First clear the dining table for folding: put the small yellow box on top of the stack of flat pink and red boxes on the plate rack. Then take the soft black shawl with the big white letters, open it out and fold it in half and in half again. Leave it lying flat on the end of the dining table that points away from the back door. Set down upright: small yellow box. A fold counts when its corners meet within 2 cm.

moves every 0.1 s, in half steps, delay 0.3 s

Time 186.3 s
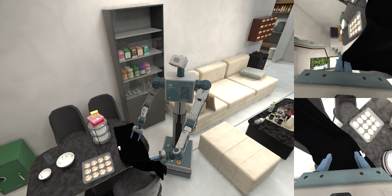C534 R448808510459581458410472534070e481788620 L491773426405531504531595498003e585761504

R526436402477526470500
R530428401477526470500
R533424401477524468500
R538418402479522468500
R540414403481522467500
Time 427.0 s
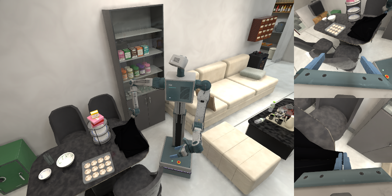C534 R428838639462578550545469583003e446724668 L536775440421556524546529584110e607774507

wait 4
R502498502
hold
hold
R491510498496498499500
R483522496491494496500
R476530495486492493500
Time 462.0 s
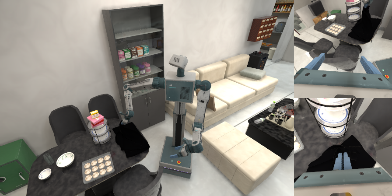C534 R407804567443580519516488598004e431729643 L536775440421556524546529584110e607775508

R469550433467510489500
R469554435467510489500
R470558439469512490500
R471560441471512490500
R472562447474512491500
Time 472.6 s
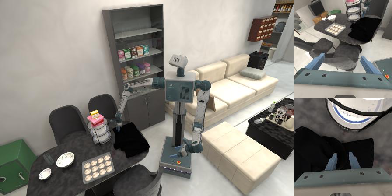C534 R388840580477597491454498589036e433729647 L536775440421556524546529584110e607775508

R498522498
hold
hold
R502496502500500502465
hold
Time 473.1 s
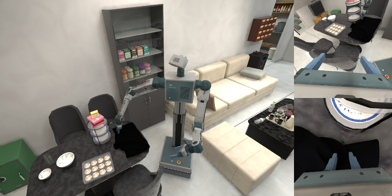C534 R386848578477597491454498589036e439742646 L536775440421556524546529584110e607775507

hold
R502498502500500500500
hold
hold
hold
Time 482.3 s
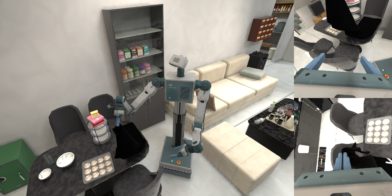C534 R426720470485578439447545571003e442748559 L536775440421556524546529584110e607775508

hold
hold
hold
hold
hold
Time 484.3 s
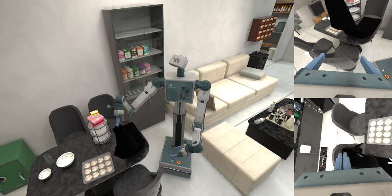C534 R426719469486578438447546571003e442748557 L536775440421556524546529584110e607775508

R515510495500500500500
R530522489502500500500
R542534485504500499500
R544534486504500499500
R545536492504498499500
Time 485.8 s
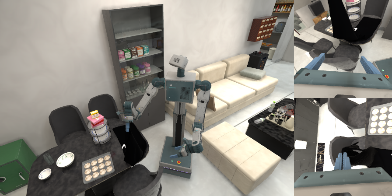C534 R444736469489581443447544572003e455762557 L536775440421556524546529584110e607775508

hold
hold
hold
R503494505
hold
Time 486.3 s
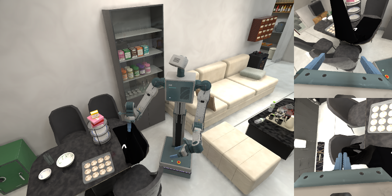C534 R447739472490582443446544572003e456765559 L536775440421556524546529584110e607775508

hold
hold
hold
R502496502
hold
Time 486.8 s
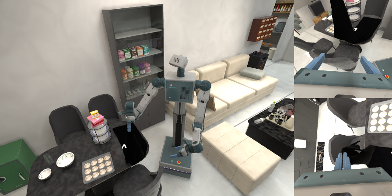C534 R447739472490581443446544572003e456765559 L536775440421556524546529584110e607775508

hold
hold
hold
hold
hold
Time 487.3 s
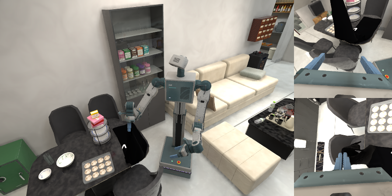C534 R447739472490582443446544572003e456765559 L536775440421556524546529584110e607775508

hold
hold
hold
hold
hold
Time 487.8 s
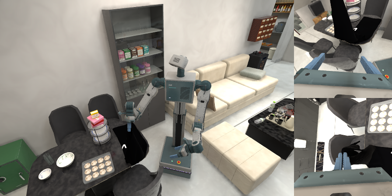C534 R447739472490582443446544572003e456765559 L536775440421556524546529584110e607775508

hold
hold
hold
hold
hold
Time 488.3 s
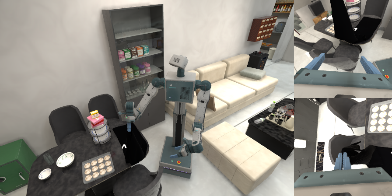C534 R447739472490582443446544572003e456765559 L536775440421556524546529584110e607775508

hold
R514490489498498498500
R525484474493498497500
R537478463491498498500
R540476460491500498500
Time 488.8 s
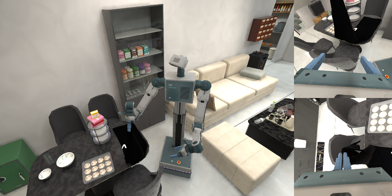C534 R447739472490582443446544572003e456765559 L536775440421556524546529584110e607775508

R540474460491500498500
R539474463491498496500
R539474465491498496500
R540474467491498498500
R540474469493498497500
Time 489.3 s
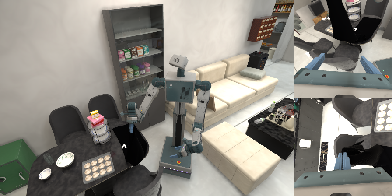C534 R454735464492579439447548569003e464765551 L536775440421556524546529584110e607775508

R542472468493498497500
R542470468493498497500
R543470470491498498500
R541470471491498498500
R540472475493498497500
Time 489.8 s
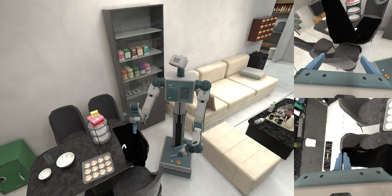C534 R462730456495576435447553566003e473764541 L536775440421556524546529584110e607775508

R529480483495498497500
R517486492
hold
hold
hold
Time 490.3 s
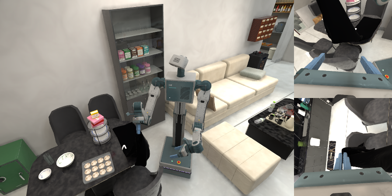C534 R470725450497573432447557563003e482762533 L536775440421556524546529584110e607775508

hold
hold
hold
hold
hold
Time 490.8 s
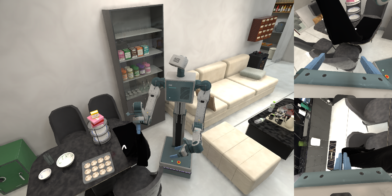C534 R470725450497573432447557563003e482762533 L536775440421556524546529584110e607775508

hold
hold
hold
hold
hold
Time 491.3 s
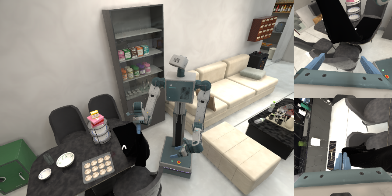C534 R470725450497573432447557563003e482762533 L536775440421556524546529584110e607775508

hold
hold
hold
hold
hold
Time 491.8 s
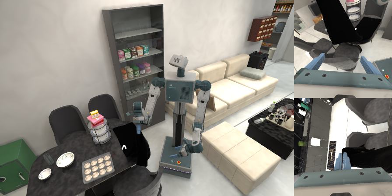C534 R470725450497573432447557563003e482762533 L536775440421556524546529584110e607775508

hold
hold
hold
hold
hold
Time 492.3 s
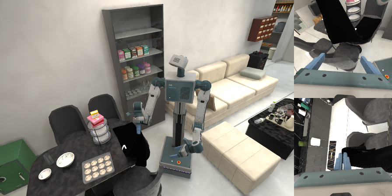C534 R470725450497573432447557563003e482762533 L536775440421556524546529584110e607775508

hold
hold
hold
hold
hold
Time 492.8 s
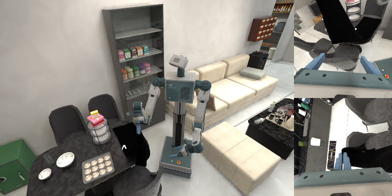C534 R470725450497573432447557563003e482762533 L536775440421556524546529584110e607775508

R502484520494500499500
R500470539489500498500
R500462555485498497500
R501460559485498495500
R503460561487496497500
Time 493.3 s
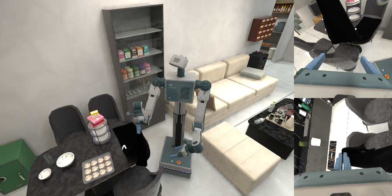C534 R470725451497572431447557563003e482762533 L536775440421556524546529584110e607775508

R505462558489496498500
R505464558490496500500
R502464557490498500500
R501464559492498502500
R497462560493500504500
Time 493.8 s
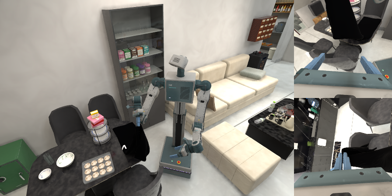C534 R470716464499565424447564555003e471763541 L536775440421556524546529584110e607775508

R493462561495500503500
R491462559495502505500
R488464558495502505500
R488464556495502507500
R488464556497504507500
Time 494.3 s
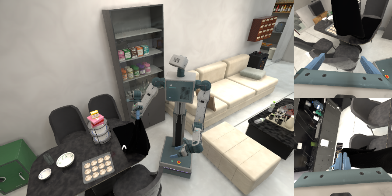C534 R469710475499561421446566552003e458760550 L536775440421556524546529584110e607775508

R488464558498504509500
R487464560498506509500
R488468558500506508500
R493476541499504506500
R498486521
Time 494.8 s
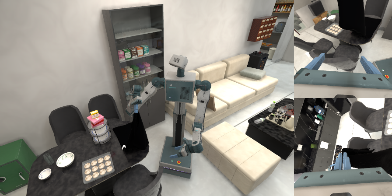C534 R465702489493559420444564552003e443751560 L536775440421556524546529584110e607775508

hold
hold
hold
hold
hold
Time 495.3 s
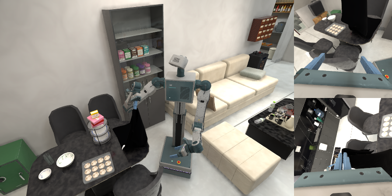C534 R463699495489559420443563553003e435744567 L536775440421556524546529584110e607775508

hold
hold
hold
hold
hold
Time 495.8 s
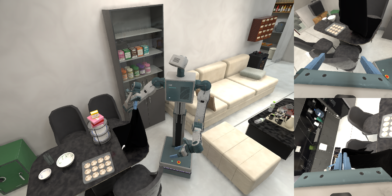C534 R463699495489559420443563553003e435744567 L536775440421556524546529584110e607775508

hold
hold
hold
R505496503
hold
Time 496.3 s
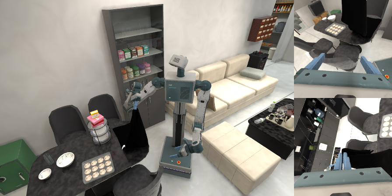C534 R463699495489559420443562554003e435744567 L536775440421556524546529584110e607775508

hold
hold
hold
hold
hold
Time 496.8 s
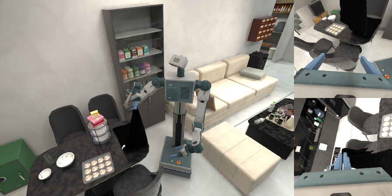C534 R463699495489559420443562554003e435745567 L536775440421556524546529584110e607775508

hold
hold
hold
hold
hold
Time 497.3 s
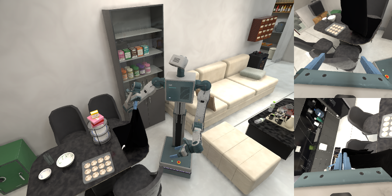C534 R463699495489559420443562554003e435744567 L536775440421556524546529584110e607775508

hold
hold
hold
hold
hold
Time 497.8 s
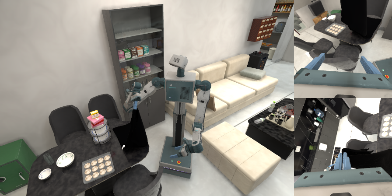C534 R463699495489559420443562554003e435744567 L536775440421556524546529584110e607775508

hold
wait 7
R511500485497496497500
R520506469496494491500
R527512455497492488500
R530514452497492486500
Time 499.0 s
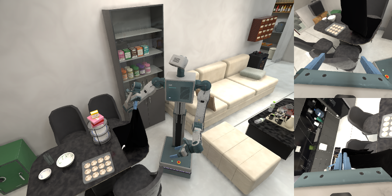C534 R463699495489559420443563553003e435744567 L536775440421556524546529584110e607775508

R530516452497492486500
R531516454495492487500
R529518457497494488500
R528520459497494488500
R528522459500494490500
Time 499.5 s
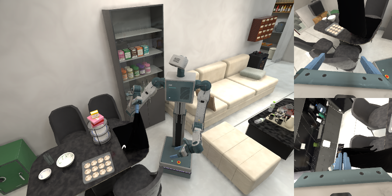C534 R468702485499558418446568549003e444751559 L536775439421556524546529584110e607775508

R526524459500494490500
R526528459500496490500
R524530462500496490500
R523534466502496491500
R520534469503496493500
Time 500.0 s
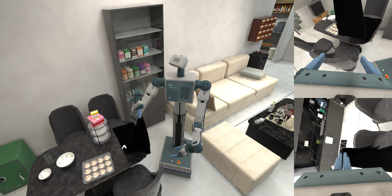C534 R473707476507558418450572547003e455759552 L536775440421556524546529584110e607775508

R520538469505498493500
R520540469505498493500
R518542471505498493500
R519540473505498495500
R517542476505498495500
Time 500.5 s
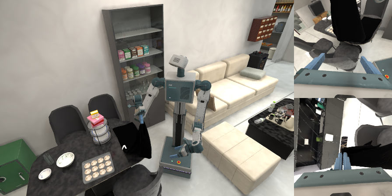C534 R478716467513559420454575548003e466765548 L536775440421556524546529584110e607775508

R518540480505498497500
R513528487503500497500
hold
hold
hold
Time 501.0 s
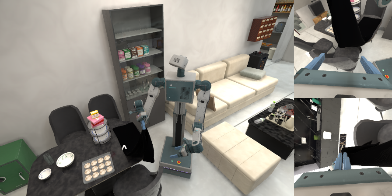C534 R481726462516562423455574550003e475770547 L536775440421556524546529584110e607775508

hold
hold
hold
hold
hold
